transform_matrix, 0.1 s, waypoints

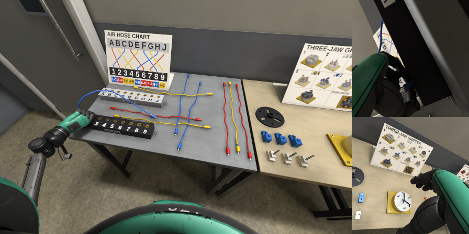R 296 -501 492, 1 0 -100, 86 -51 1, 96, tips 15 -12 123, 21 106 124, 4 106 125, -13 107 122, -28 104 102. L 488 494 58, 87 45 -21, -46 89 -3, 4, tips 18 -34 105, 18 -61 108, 6 -46 62, -10 -43 56, -22 -42 51. Base. Head 5 48. Camera 101 7 551, 62 6 -78, 8 -100 0
right matrix: 0.507 0.862 0.011 0.296 0.862 -0.507 0.002 -0.501 0.007 0.008 -1.000 0.492; gripper: 0.096; thumb: 0.015 -0.012 0.123; index: 0.021 0.106 0.124; middle: 0.004 0.106 0.125; ring: -0.013 0.107 0.122; little: -0.028 0.104 0.102
left matrix: -0.168 -0.463 0.870 0.488 -0.125 0.886 0.447 0.494 -0.978 -0.034 -0.207 0.058; gripper: 0.004; thumb: 0.018 -0.034 0.105; index: 0.018 -0.061 0.108; middle: 0.006 -0.046 0.062; ring: -0.010 -0.043 0.056; little: -0.022 -0.042 0.051
base: 0.000 0.000 0.000
head: 0.083 0.842

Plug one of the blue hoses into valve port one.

right matrix: 0.496 0.868 0.003 0.296 0.868 -0.496 -0.004 -0.501 -0.002 0.005 -1.000 0.491
left matrix: -0.171 -0.463 0.870 0.480 -0.127 0.886 0.446 0.490 -0.977 -0.034 -0.210 0.059; gripper: 0.012; thumb: 0.017 -0.025 0.105; index: 0.017 -0.068 0.107; middle: 0.006 -0.045 0.066; ring: -0.010 -0.042 0.060; little: -0.022 -0.041 0.054
base: 0.000 0.000 0.001
head: 0.083 0.840
